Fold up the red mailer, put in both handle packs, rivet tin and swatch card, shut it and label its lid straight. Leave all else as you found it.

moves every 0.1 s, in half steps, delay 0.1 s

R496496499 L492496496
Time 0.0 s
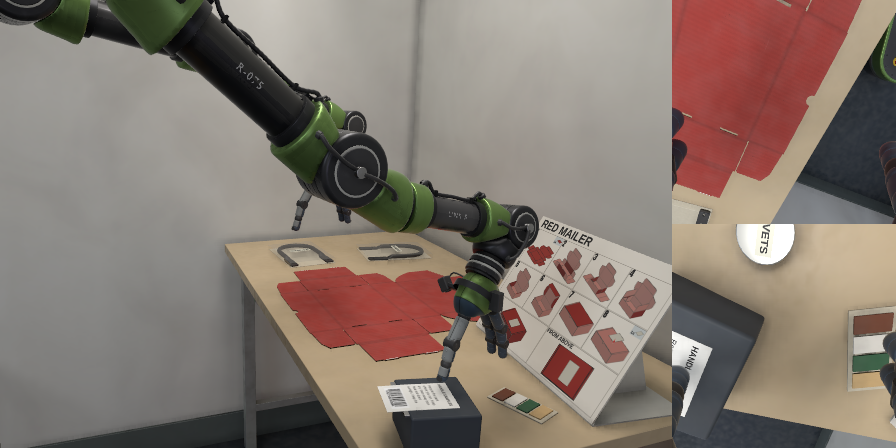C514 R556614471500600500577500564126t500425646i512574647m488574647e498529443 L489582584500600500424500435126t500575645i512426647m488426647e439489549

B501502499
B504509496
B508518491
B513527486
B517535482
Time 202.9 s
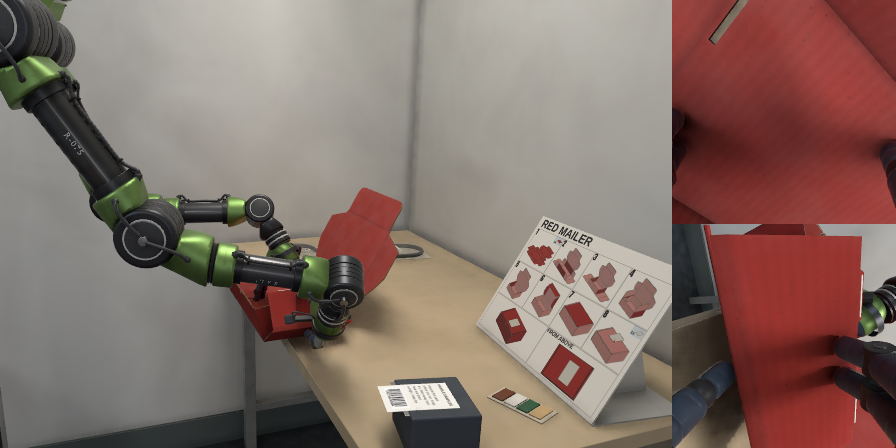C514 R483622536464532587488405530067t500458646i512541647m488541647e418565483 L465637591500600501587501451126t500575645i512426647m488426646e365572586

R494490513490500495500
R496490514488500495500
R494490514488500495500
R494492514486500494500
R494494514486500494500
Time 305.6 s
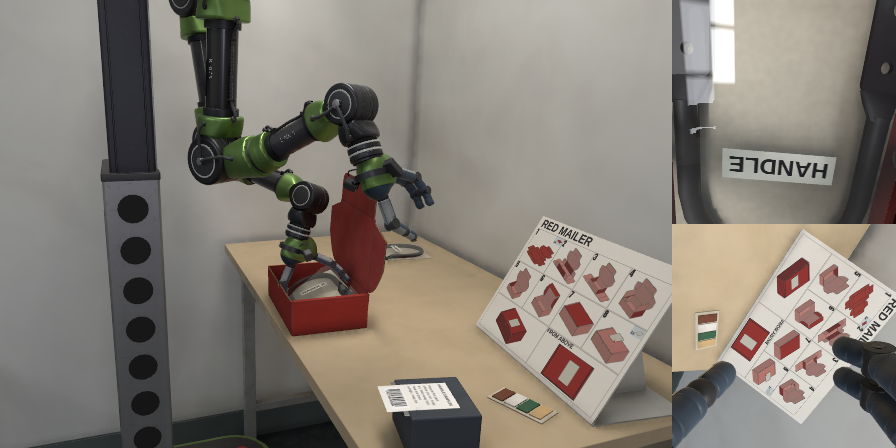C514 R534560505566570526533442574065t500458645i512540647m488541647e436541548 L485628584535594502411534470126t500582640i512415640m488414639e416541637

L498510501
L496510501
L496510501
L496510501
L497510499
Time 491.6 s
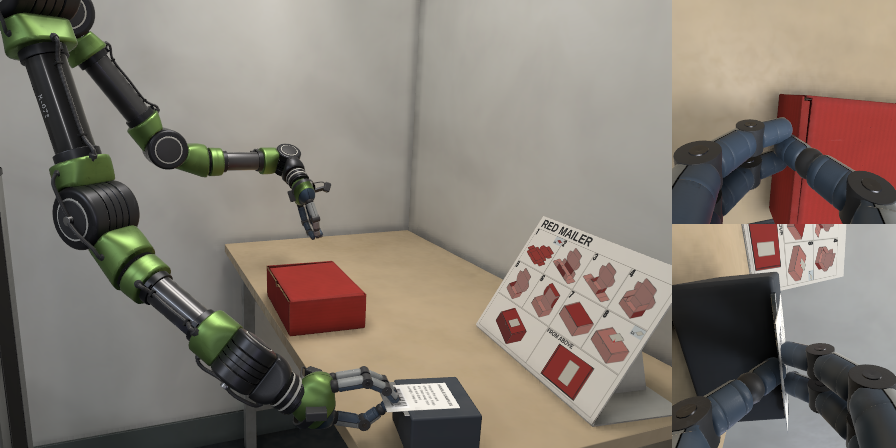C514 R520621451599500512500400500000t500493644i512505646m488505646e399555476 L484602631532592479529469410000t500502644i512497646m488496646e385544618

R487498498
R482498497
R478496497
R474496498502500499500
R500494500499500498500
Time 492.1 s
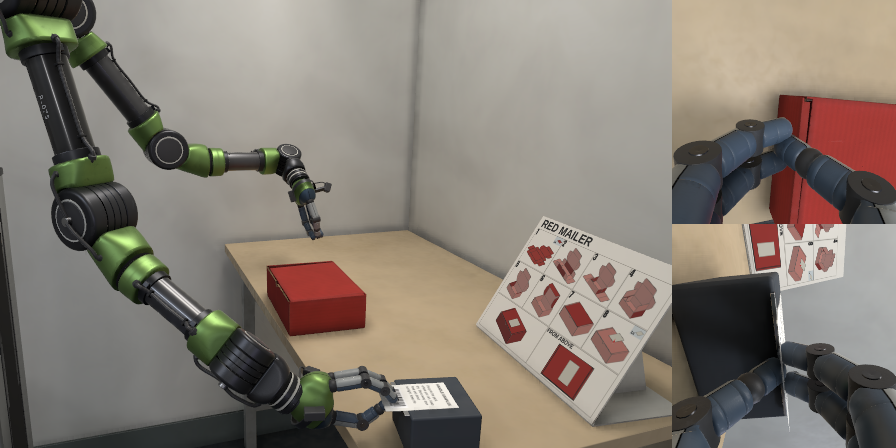C514 R518621451599500512500400500000t500493644i512505646m488505646e398556476 L484602631532592479529469410000t500502644i512497646m488496646e385544618

Rt500512494i500487493m500487493
hold
hold
hold
hold
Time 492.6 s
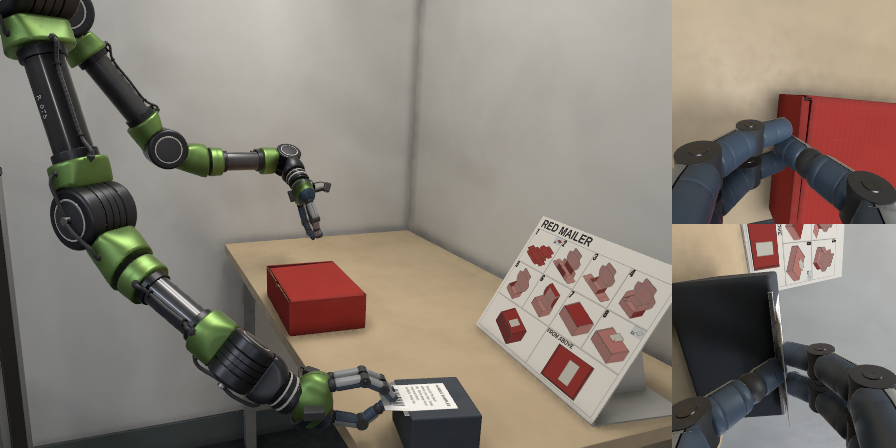C514 R519621451599500512499400501000t500493644i512505646m488505646e398556476 L484602631532592479529469410000t500502644i512497646m488496646e385544618

hold
hold
hold
hold
hold
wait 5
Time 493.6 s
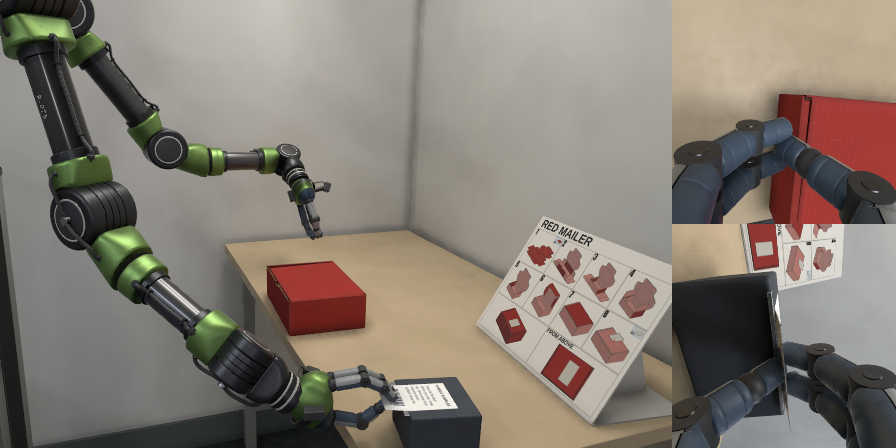C514 R519621451599499512499400501000t500493644i512505646m488505646e398556476 L484602631532592479529469410000t500502644i512497646m488496646e385544618

hold
hold
Rt500511495m500487493
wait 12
R501498502501500502500
R501498502501500504500
R499496503500500506500
R499492503499500509500
R499490503498500513500
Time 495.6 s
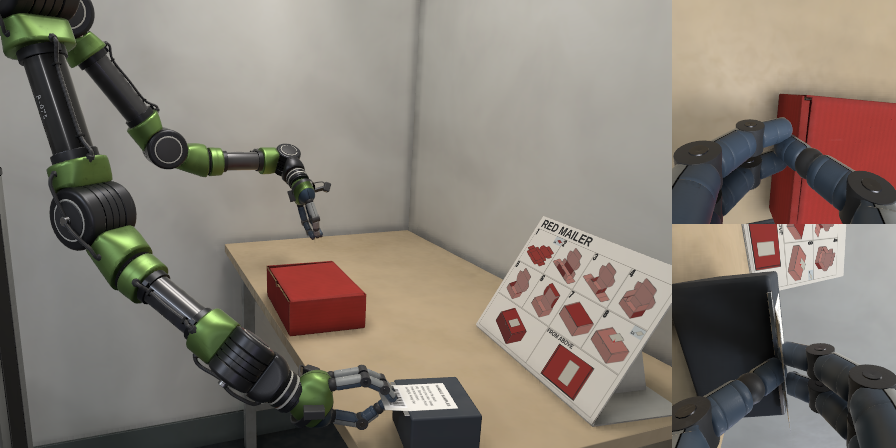C514 R519621451599501512501400500000t500493644i512505646m488505646e398556476 L484602631532592479529469410000t500502644i512497646m488496646e385544618

R499490503499498515500
R498490501499498515500
R498488501499500515500
R498486501499500515500
R498486501499500515500
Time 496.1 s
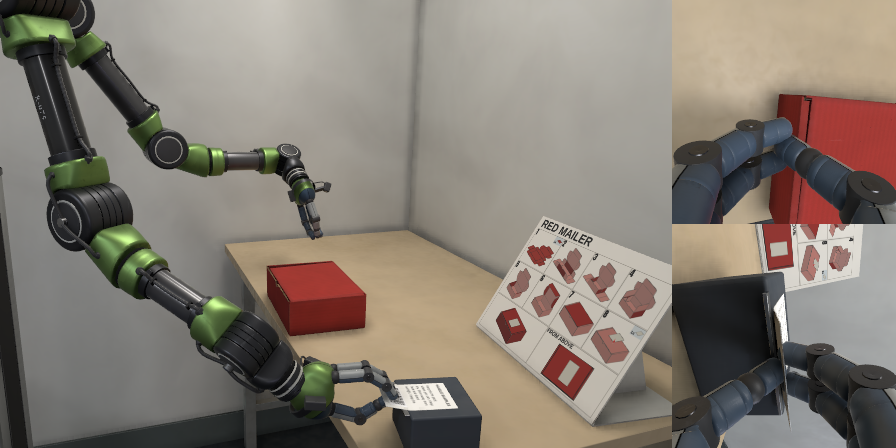C514 R519619451598512512512401501000t500493644i512505646m488505646e396557478 L484602631532592479529469410000t500502644i512497646m488496646e385544618

R498488501499500515500
R498488501499500515500
R498486501499500515500
R501486502499500515500
R501486502499500515500
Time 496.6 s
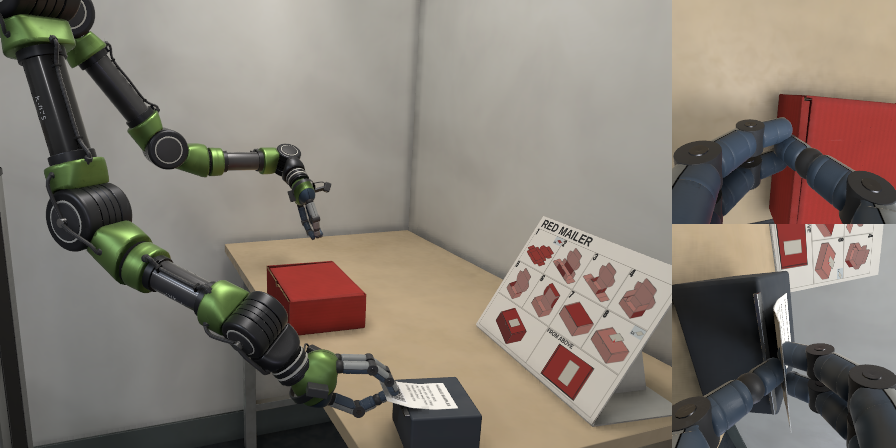C514 R519617451596523512523403502000t500493644i512505646m488505646e395557479 L484602631532592479529469410000t500502644i512497646m488496646e385544618

R503484501498500513500
R504484499498500513500
R504486499497500511500
R502490499499500509500
hold
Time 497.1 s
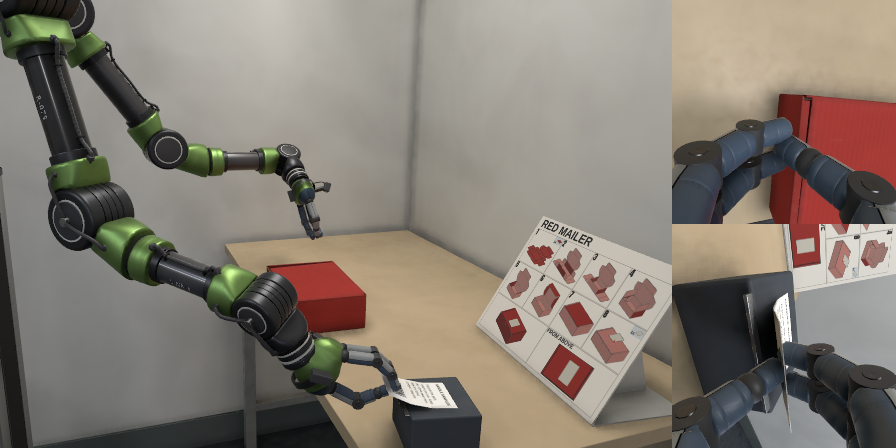C514 R520615451594533512532405504000t500493644i512505646m488505646e397556478 L484602631532592479529469410000t500502644i512497646m488496646e385544618

R498496501t500511496i500486493m500486493
hold
hold
hold
hold
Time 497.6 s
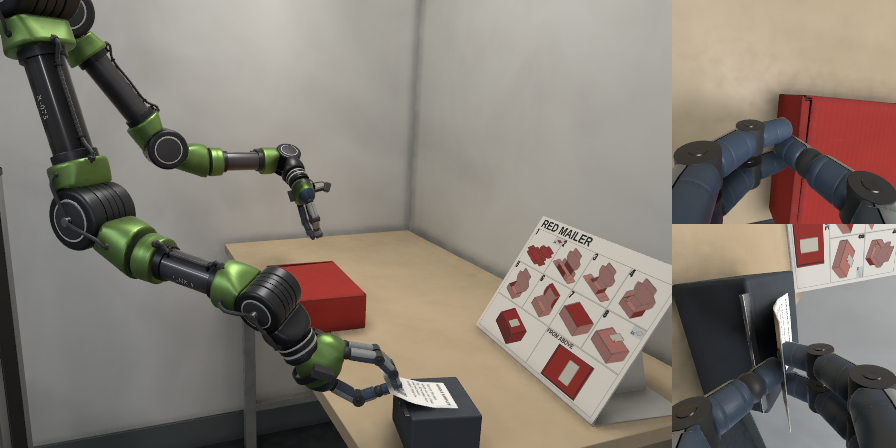C514 R520615451593534512534406504000t500493645i512505646m488505646e397556478 L484602631532592479529469410000t500502644i512497646m488496646e385544618

hold
hold
R499498503
hold
hold
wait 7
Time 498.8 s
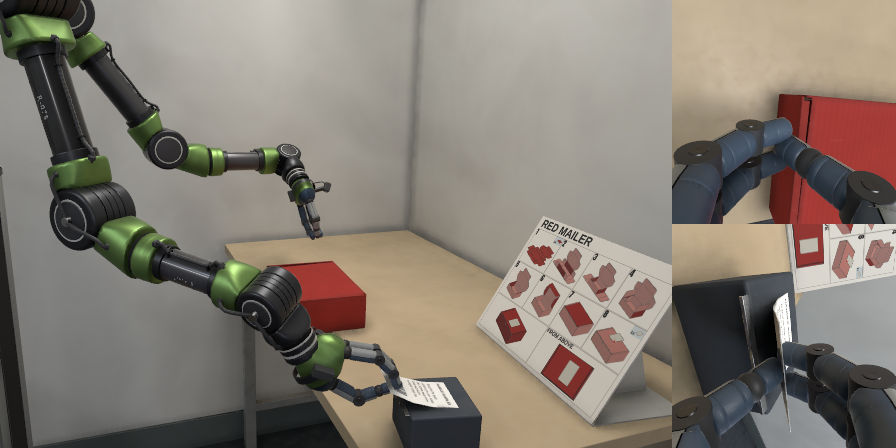C514 R520615452593534512534406504000t500492645i512505646m488504646e397556478 L484602631532592479529469410000t500502644i512497646m488496646e385544618

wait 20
R500494500499500503500
R500488500
R502484499499500504500
R502484499499500504500
R502482499499500504500
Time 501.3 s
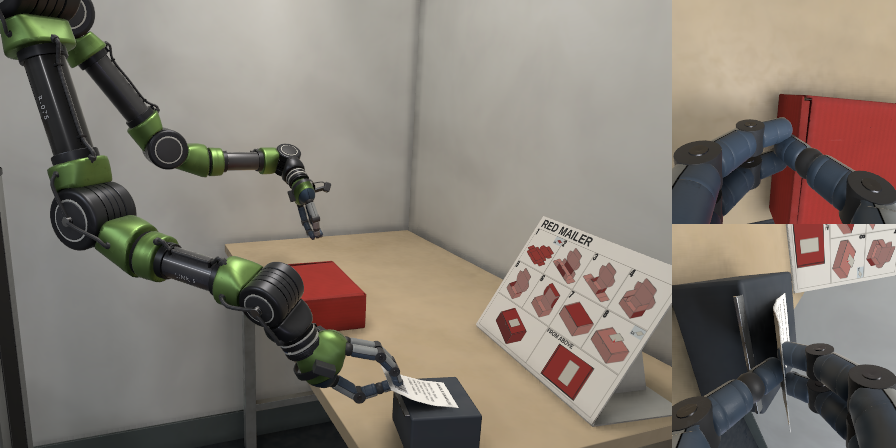C514 R521613452593536512536407504000t500492645i512505646m488504646e397556478 L484602631532592479529469410000t500502644i512497646m488496646e385544618

R501482502499500504500
R500482500499500504500
R500482500499500504500
R500482500499500504500
R498484501
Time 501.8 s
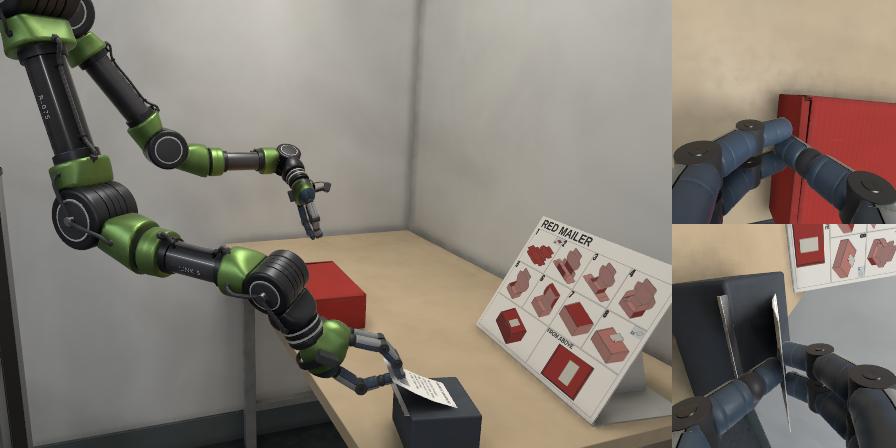C514 R521610452591539511539408505000t500492645i512505646m488504646e398556478 L484602631532592479529469410000t500502644i512497646m488496646e385544618

R498484501
R498484501
R498484501501500497500
R498482501501500496500
R498482501501500496500
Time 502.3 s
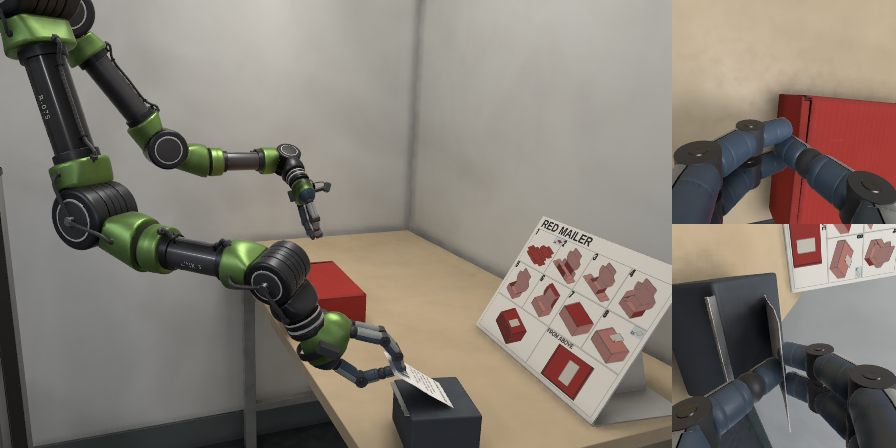C514 R521607452591539512539408504000t500492645i512504646m488504646e398556479 L484602631532592479529469410000t500502644i512497646m488496646e385544618

R496482501500500494500
R496484499500500494500
R496484499500500494500
R497484499500500494500
R496484499502500493500
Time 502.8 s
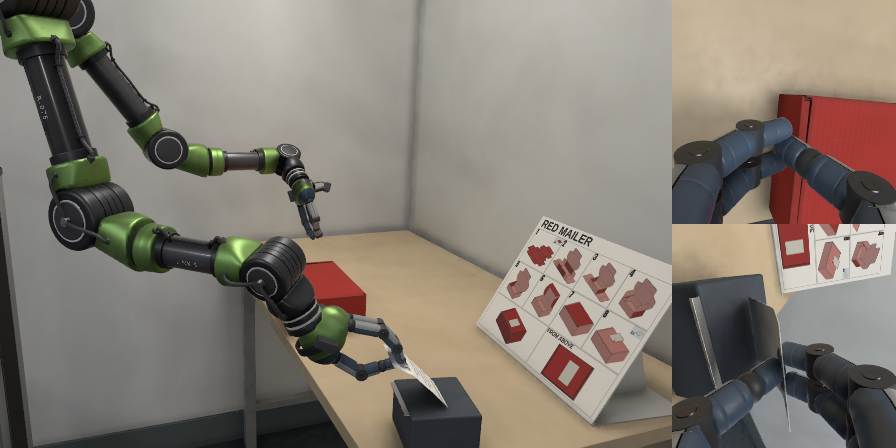C514 R521603452593535512535406504000t500492645i512504646m488504646e396557479 L484602631532592479529469410000t500502644i512497646m488496646e385544618

R496484499502500493500
R494484500
R494484502500500494500
R494484502500500494500
R496484499500500494500
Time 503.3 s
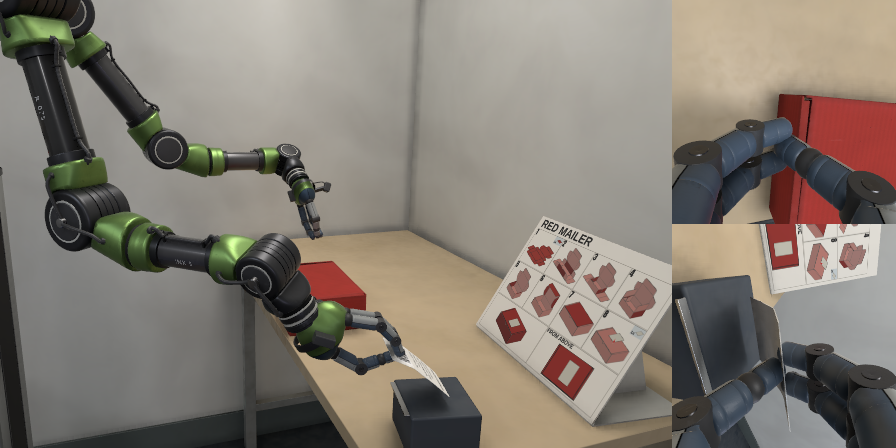C514 R520601452594532512532405504000t500492645i512504646m488504646e394557479 L484602631532592479529469410000t500502644i512497646m488496646e385544618

R496482499500500494500
R496484499
R494488500501500496500
R496492499
R496494501501500497500
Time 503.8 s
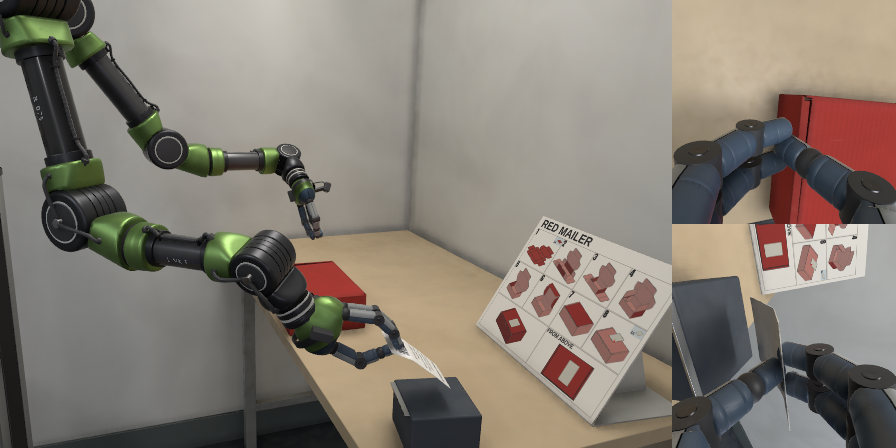C514 R520598452595529512528404503000t500492645i512504646m488504646e393558480 L484602631532592479529469410000t500502644i512497646m488496646e385544618

R498496501
hold
hold
hold
hold
hold
hold
hold
hold
hold
hold
hold
hold
Rt500512494i500487493m500487493
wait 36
R489498518
R479496538499498498500
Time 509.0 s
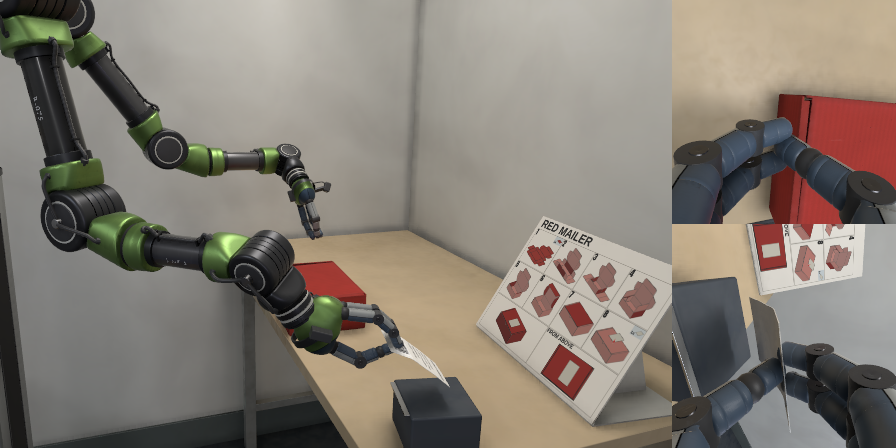C514 R520598452595528512528404503000t500492644i512504646m488504646e392558480 L484602631532592479529469410000t500502644i512497646m488496646e385544618

R462494565501496497500
R453494582501494496500
R446494595501494496500
R446494601500494494500
R447496603500494494500
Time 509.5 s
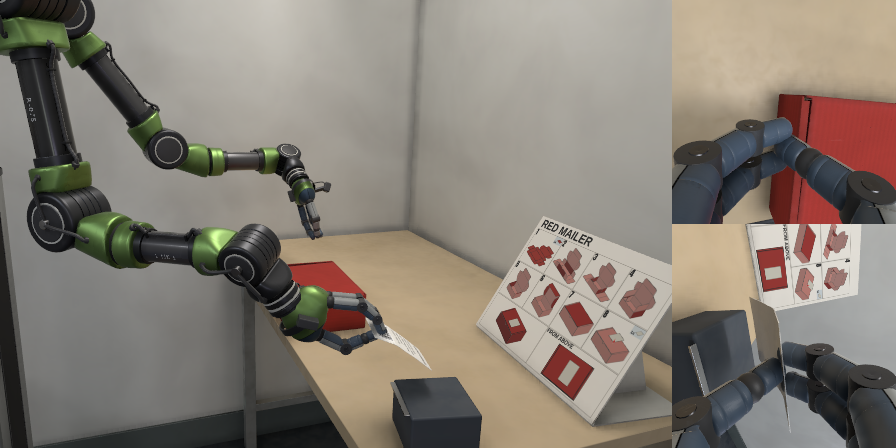C514 R513597464595526514526404504000t500492644i512504646m488504646e383559485 L484602631532592479529469410000t500502644i512497646m488496646e385544618

R449496603502494493500
R453498603503494495500
R456498605501494496500
R459498608501494497500
R459498608501494497500
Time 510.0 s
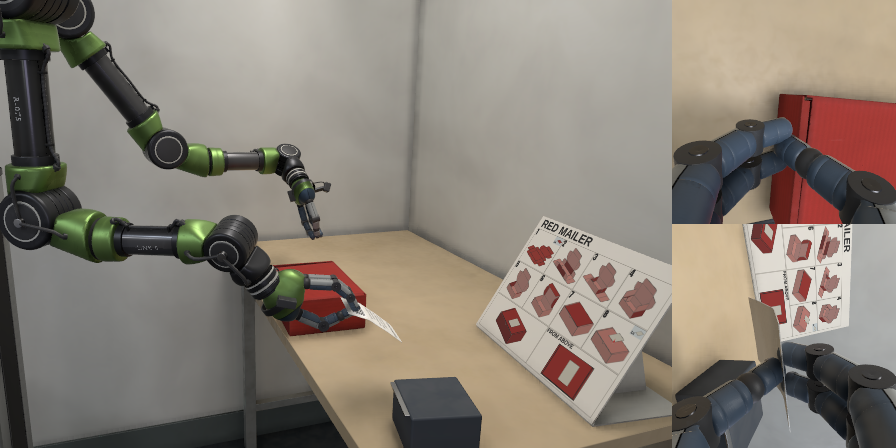C514 R503596486596523518523403504000t500492644i512504646m488504646e369560489 L484602631532592479529469410000t500502644i512497646m488496646e385544618

R461498607501494497500
R460498605501492496500
R461500607
R460500605501492497500
R461500607501492497500
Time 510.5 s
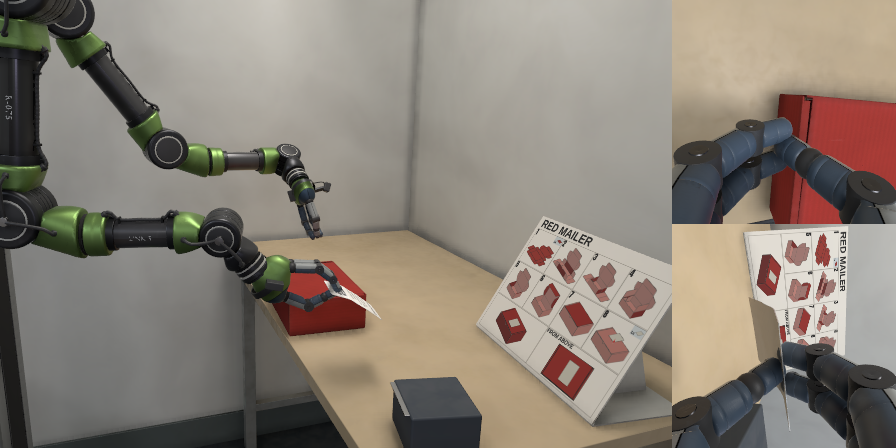C514 R495596511595521522520402505000t500492644i512504646m488504646e360559486 L484602631532592479529469410000t500502644i512497646m488496646e385544618

R460500605501492497500
R461500607501494497500
R463500606501494497500
R463500606
R465500606501494497500
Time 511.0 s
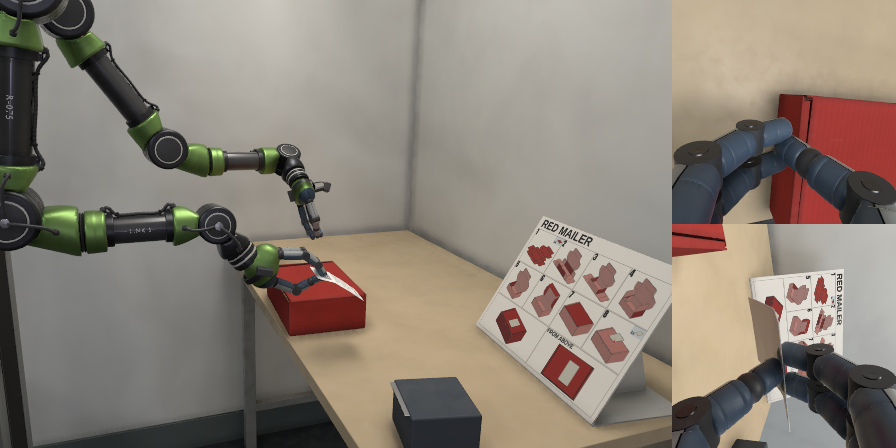C514 R487597533595519526519402505000t500492644i512504646m488504646e361559482 L484602631532592479529469410000t500502644i512497646m488496646e385544618

R465502608
R466504610
R466506610500496500500
R466506610500496500500
R467504607
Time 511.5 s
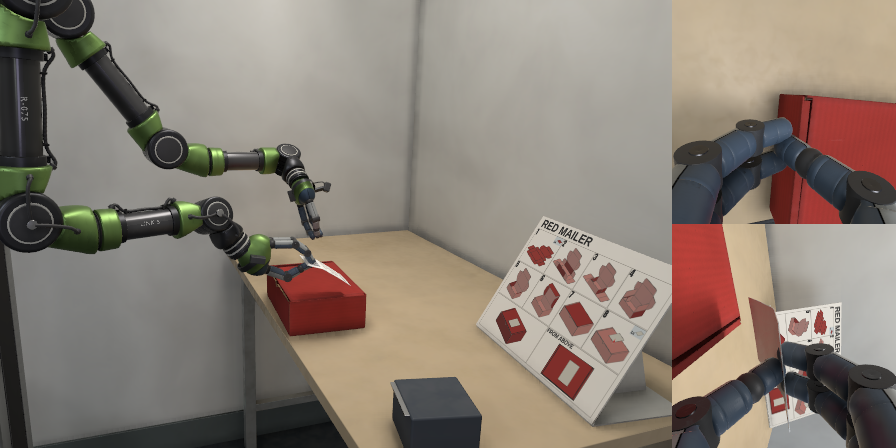C514 R481597553594518527518402505000t500492644i512504646m488504646e367559483 L484602631532592479529469410000t500502644i512497646m488496646e385544618

R468504605502496499500
R472504589
R478504568
R486504540500498500500
hold
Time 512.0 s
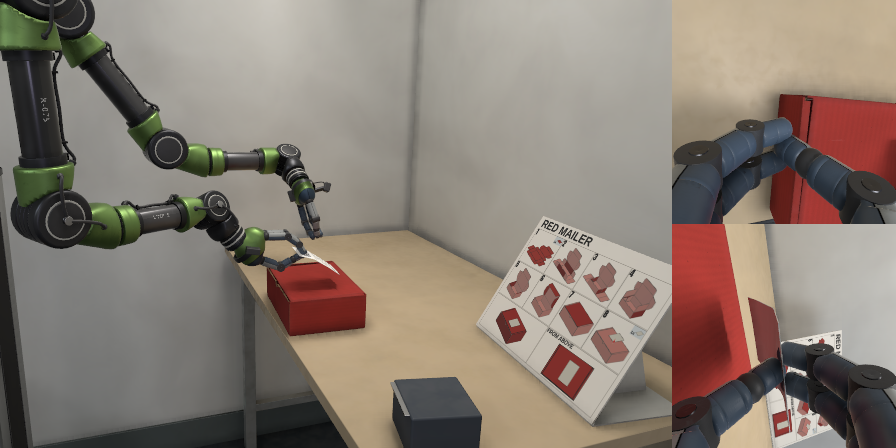C514 R476599574594518529517402505000t500492644i512504646m488504646e375560490 L484602632532592479529469410000t500502644i512497646m488496646e385544618

hold
hold
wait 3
R499498496
hold
hold
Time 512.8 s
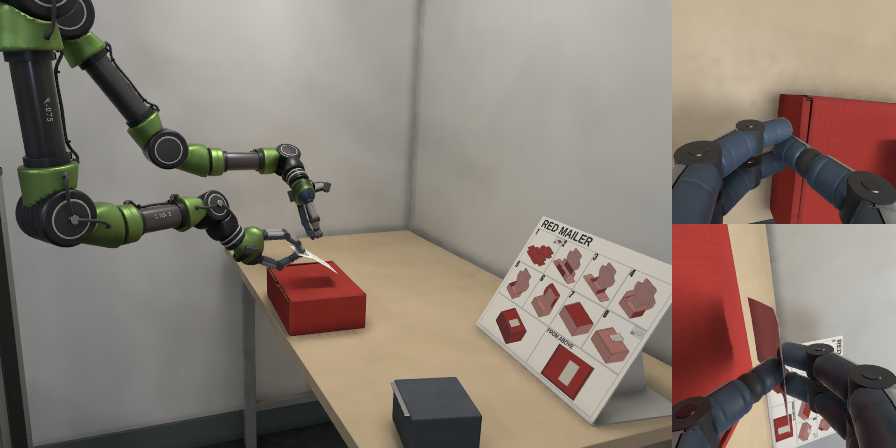C514 R475599576594518530517402505000t500492644i512504646m488504646e375560491 L484602632532592478529469410000t500502644i512497646m488496646e385544618

hold
hold
hold
hold
hold
hold
hold
hold
hold
hold
hold
hold
hold
hold
hold
hold
hold
hold
hold
hold
hold
hold
hold
hold
hold
hold
hold
hold
hold
Rm500488494
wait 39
R499502498
R500506500
R503512501
R505516503499500498500
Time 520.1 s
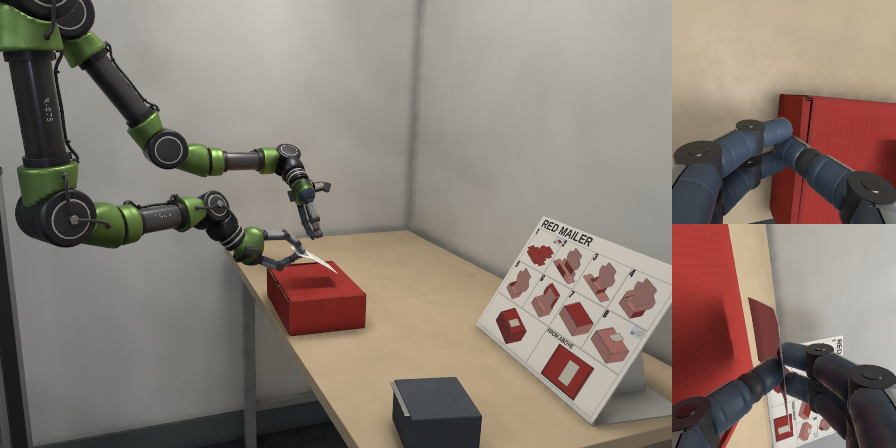C514 R475600576594518530517402505000t500492644i512504646m488504646e375560491 L484602632532592479529469410000t500502644i512497646m488496646e385544618

R507520502499502498500
R508520504
R508518504
R506518504
R505516503
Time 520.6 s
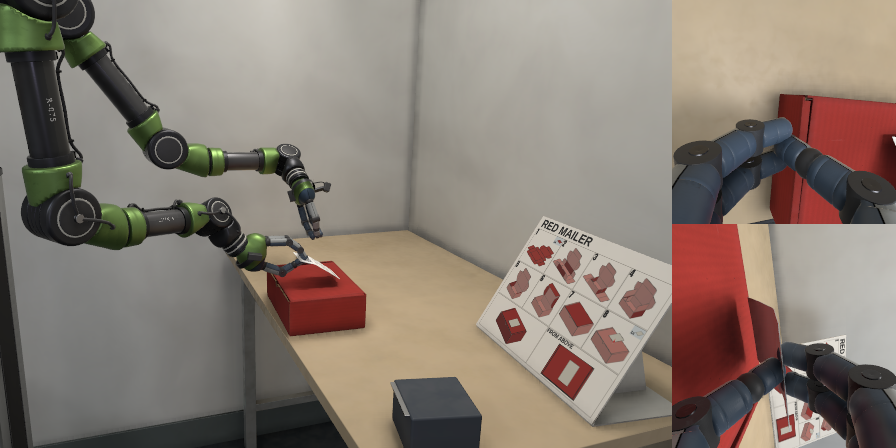C514 R477603577594517529516401505000t500492644i512504646m488504646e377560493 L484602632532592479529469410000t500502644i512497646m488496646e385544618

R503512501
R502506499
hold
hold
hold
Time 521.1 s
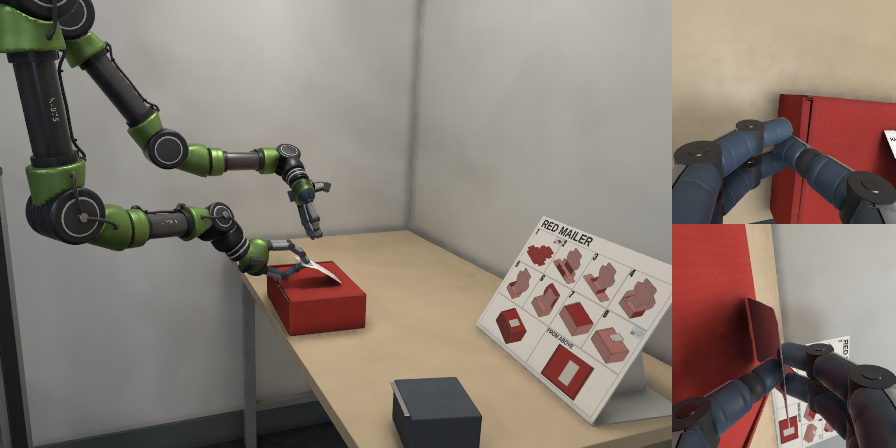C514 R478606577594517529516401505000t500492644i512504646m488504646e378560494 L484602632532592479529469410000t500502644i512497646m488496646e385544618

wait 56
R497506499500502500500t500510496i500489495m500490495 L501490485t500497499i500502500m500501500
R497512499499502503500t500509497i500490496m500491496 L505480469503500501500t500526508i500474507m500474507
R497514497498502507500t500507497i500491496m500492496 L508470447504502505500t500559506i500445505m500447506
R497510497497500511500t500507497i500492496m500493497 L512464433504502507500t500562502i500437500m500438500
R496506495496500514500t500506497 L514462420504502507500t500550494i500451494m500452495
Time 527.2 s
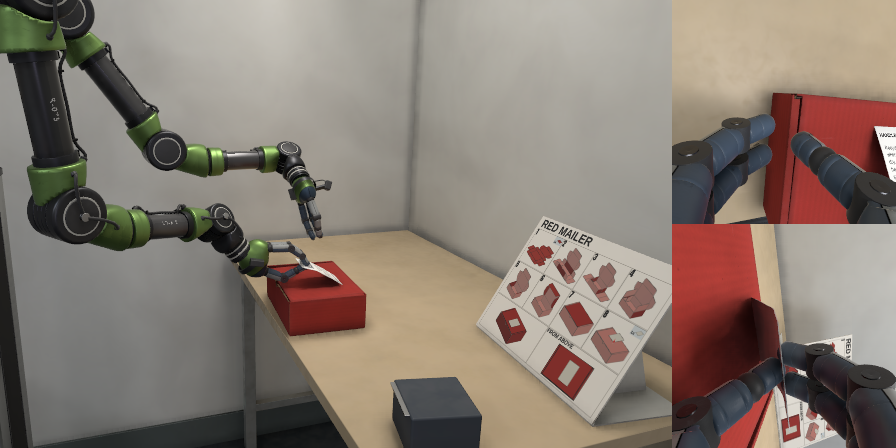C514 R477608577594519528518402506000t500492645i512504646m488505646e378560495 L485599626531593479529470409058t500538653i512463653m488463654e385545615

R495504497496500514500t500506498 L517464415504502507500m500473493
R494502496494500514500i500493497m500493497 L518470412506504506500
R493502498497500516500t500506498 L520476412506504506500m500496498
R495502497497500516500i500494497m500494497 L522482411504502507500
R495502497497500516500 L522488411502502508500
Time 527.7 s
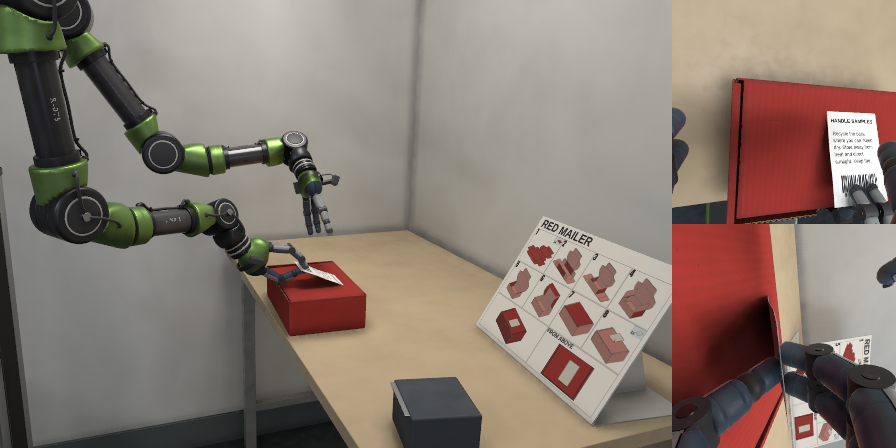C514 R477609577592529527528404508000t500492645i512504646m488505646e379559496 L488594611526595482529475408126t500574646i512426647m488426647e386546609

R497502497494500514500 L522496411501502508500
R497502499494500514500 L522502411500502506500
R498502501494500514500 L524504410498502507500
R498502501496500514500 L524506410498502507500
R498502501496500514500 L524510412498502507500
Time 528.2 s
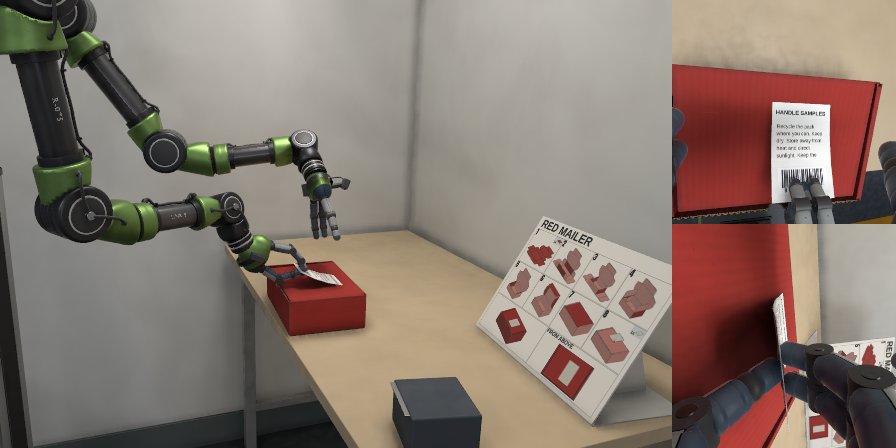C514 R476610577588540526538408512000t500492645i512505646m488505646e380559497 L493593593520596483529478407126t500575646i512426647m488426646e391544603

R497504499497500516500 L521516414498502507500
R497504499497500516500 L521522415496502508500
R497504499497500516500 L519532421497502509500
R500504500494500514500 L515546428497502509500
R500504500494500514500 L510556440497502509500
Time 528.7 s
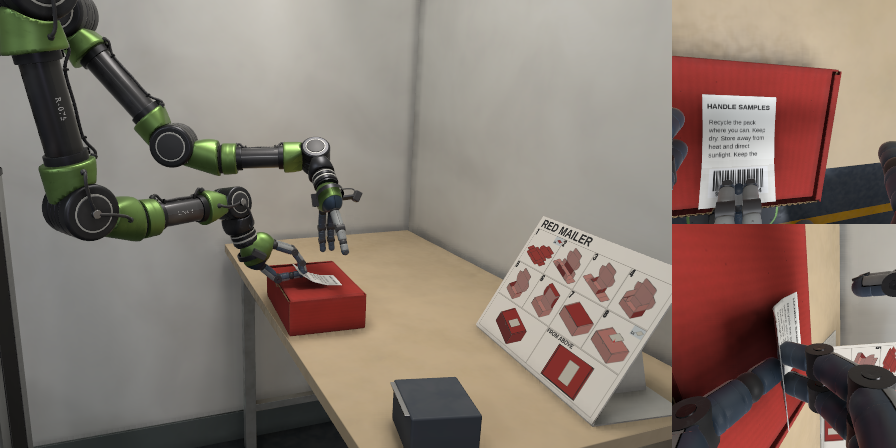C514 R476611577583549525547413514000t500492645i512504646m488505646e383559499 L498597575514597481529478407126t500575646i512426647m488426646e399539597

R500504500495500512500 L506554454496502508500
R497504499497500509500 L505544469497502505500
L500526481
hold
hold
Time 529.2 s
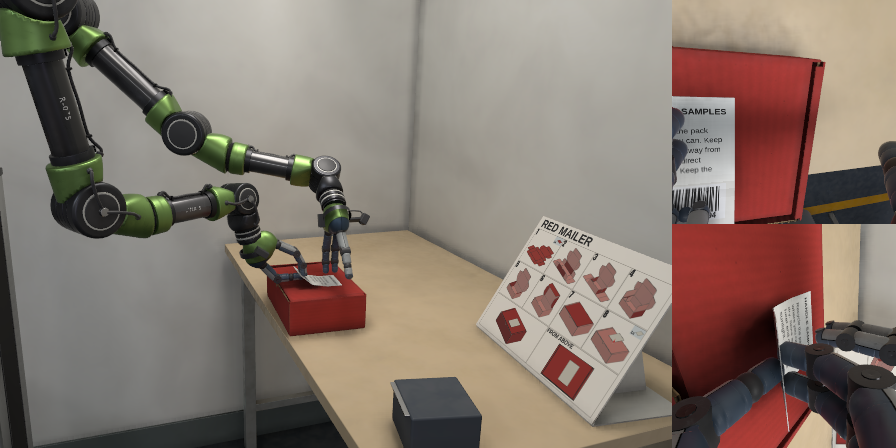C514 R476613577579557524554418516000t500492645i512504646m488505646e385558502 L500607566508597479529478407126t500575646i512426647m488426646e407531593

L497498499
hold
R500498500
hold
hold
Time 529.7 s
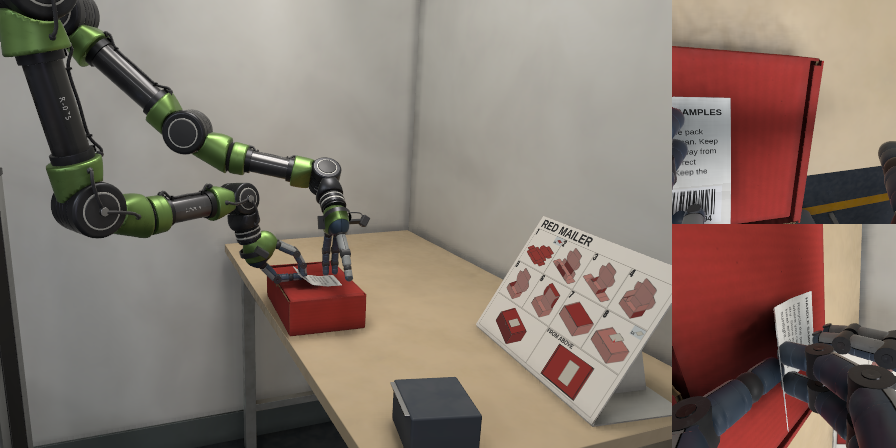C514 R476612577579557524555418517000t500491645i512504646m488505646e385558502 L500608565508597479529478407126t500575646i512426647m488426646e407531593

hold
R498498501
L498496501
hold
hold
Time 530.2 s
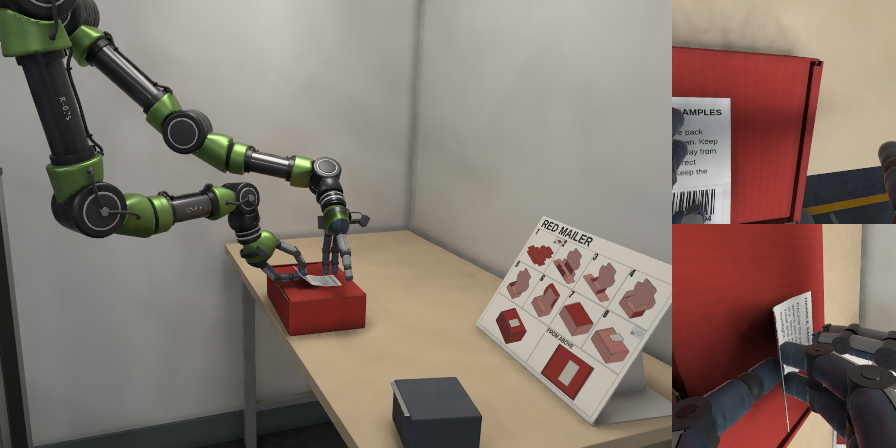C514 R476612577579557524555418517000t500491645i512504646m488505646e385558502 L500608565508597479529478407126t500575646i512426647m488426646e407531593

L496502501
L496512499
L496520499
L497524499
L498522501
L496518501
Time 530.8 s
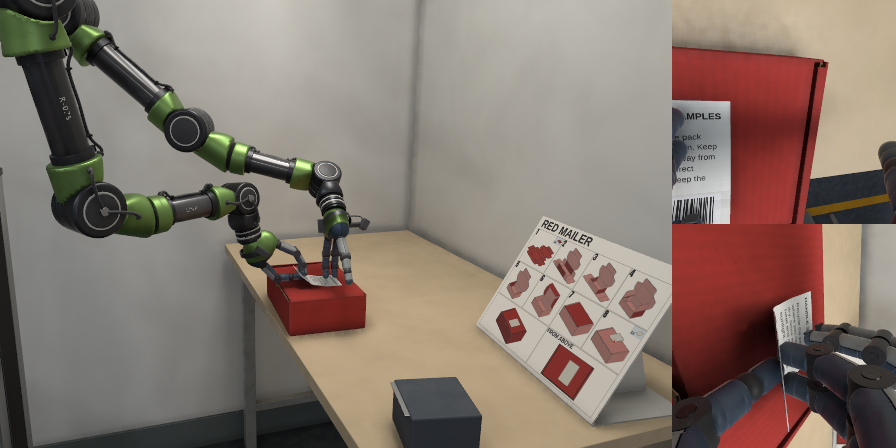C514 R476612577579557524555418517000t500491645i512504646m488505646e385558502 L500610565508597479529478407126t500575646i512426647m488426646e409529593

L496512501
L494510500
L494506500
Lm500501501
L494504502
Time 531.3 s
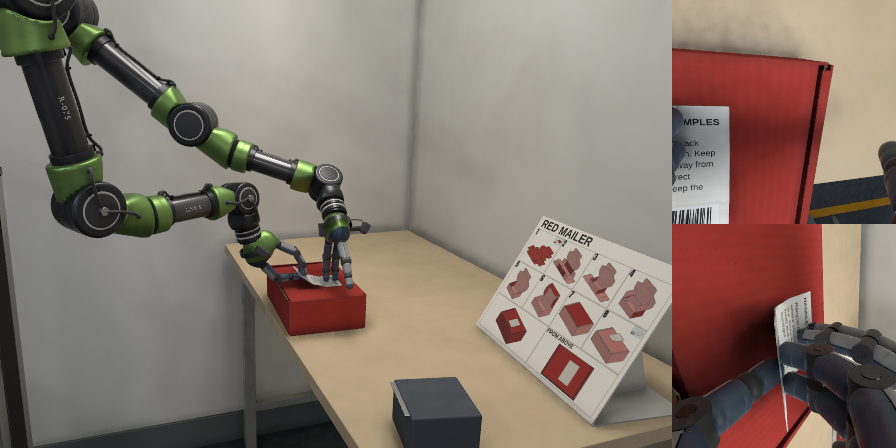C514 R476612577579557524554418516000t500491645i512504646m488505646e385558502 L500612565508598481529479407126t500575646i512426647m488425646e411527593

hold
hold
hold
hold
hold
Lm500502501
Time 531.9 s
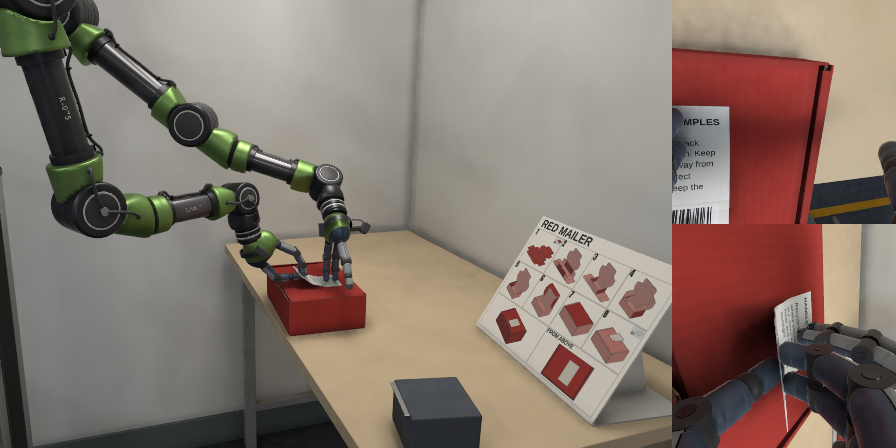C514 R476612577579557524554418516000t500491645i512504646m488505646e385558502 L500612565508598481529479407126t500575646i512426647m488426647e411527593

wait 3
Rt500503499i500497499m500497499 Li500501500m500502500
Rt500499500i500499500m500499500
Rt500498500i500502500m500502500
Rt500497500i500503500m500503500
Rt500496500i500504500m500504500 Lm500501501
Rt500494500i500508500m500507500 Li500500501
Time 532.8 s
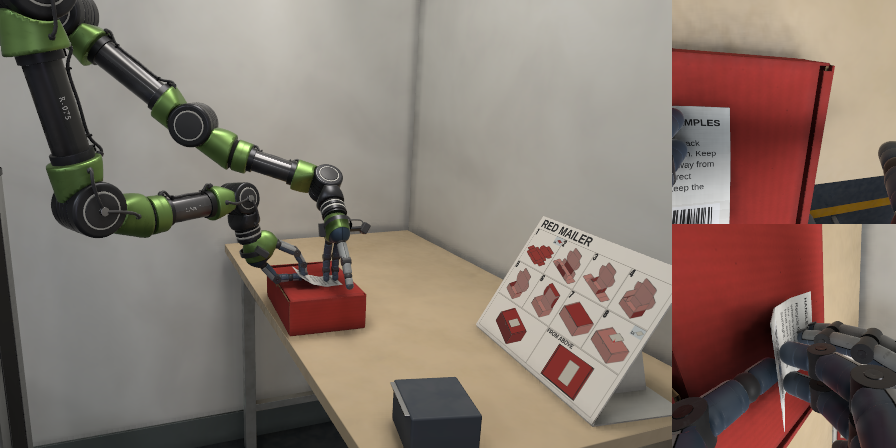C514 R476612577579557524554418517000t500489645i512506646m488507646e385558502 L500612565508598481529479407126t500575646i512426646m488426646e411527593

Rt500494500m500507500
Rt500494500
Ri500503501
hold
R496496499 Li500501500
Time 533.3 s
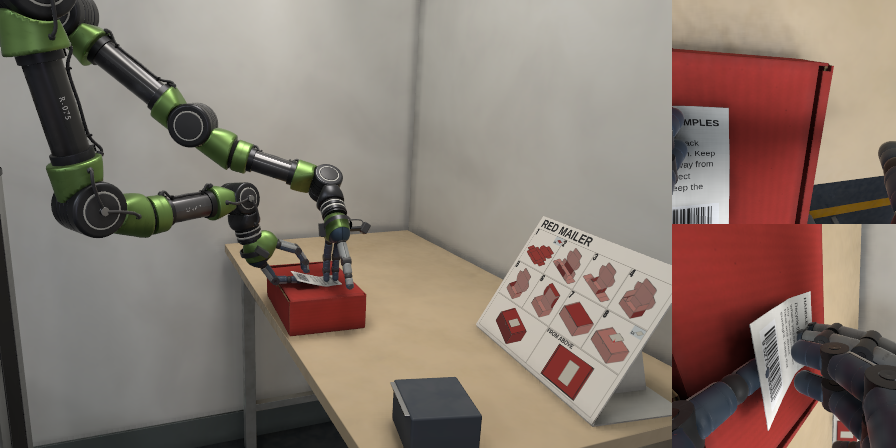C514 R476612577579557524554418516016t500481645i512514647m488514646e385558502 L500612565508598481529479407126t500575646i512426647m488426647e411527593

R489494497
R479490494t500501500
R467488490t500502500
R458484486
R453484486t500502500
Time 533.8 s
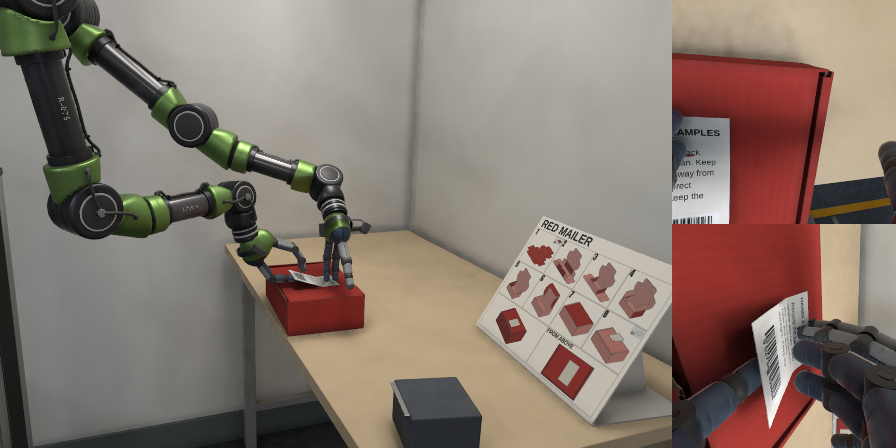C514 R474611576579557524554418516016t500481646i512514647m488514646e384559500 L500612565508598481530479407126t500575646i512425646m488425646e411527593

R451484484t500502499
R453482484t500503499
R456480481 Lm500504501
R461480477t500502499 Lm500503501
R470482472
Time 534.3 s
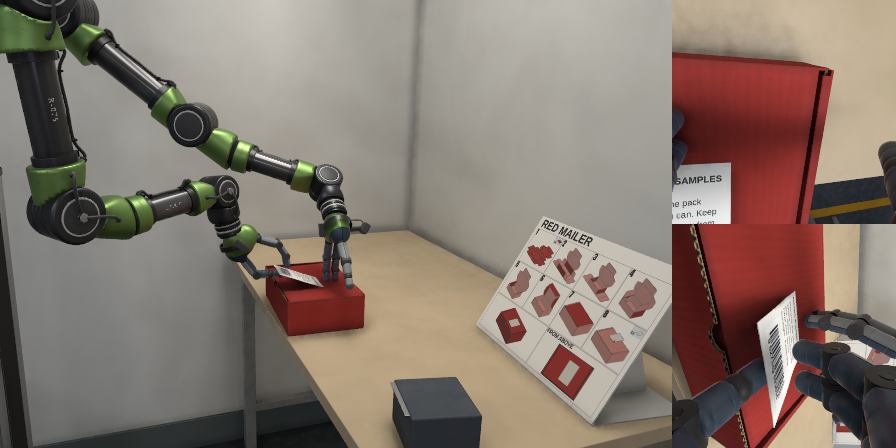C514 R464608573579557524555418517013t500484645i512514647m488514646e378560494 L500612565508598481529479407126t500575646i512426647m488426647e411527593

R474484466 L494504500
R480484462
R483486459t500499501
R487486458
R488488457500498500500
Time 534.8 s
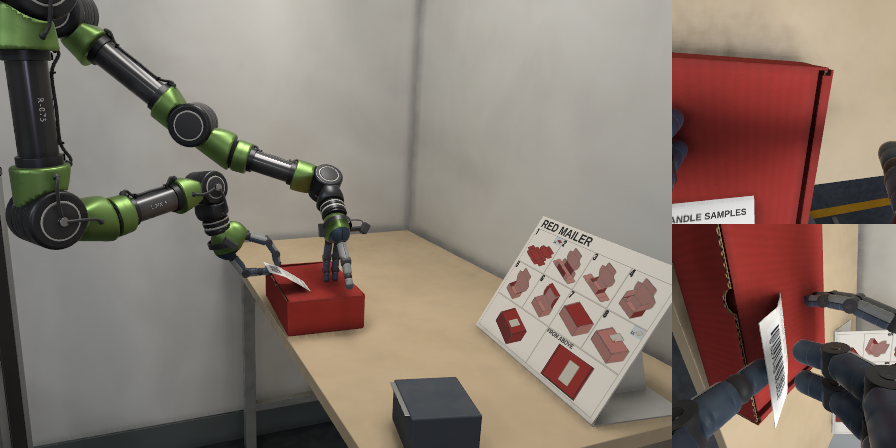C514 R460604565579557524555418517013t500484645i512514647m488514646e373560488 L500612565508598481529479407126t500575646i512426646m488426647e411527593

R492488461t500499500
R494490468
R497494478
R498496488
hold
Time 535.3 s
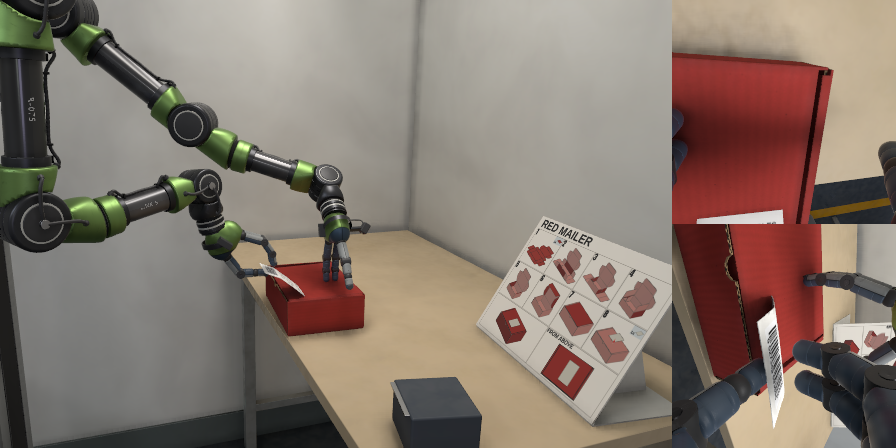C514 R459602558578557525555418517014t500483645i512514647m488514646e368560482 L500612565508598481529479407126t500575646i512426646m488426647e411527593

hold
hold
Ri500495500m500497501 L496496501
Ri500494500m500496501 L496484501i500502501
Ri500494500m500496500 L496468501m500501501
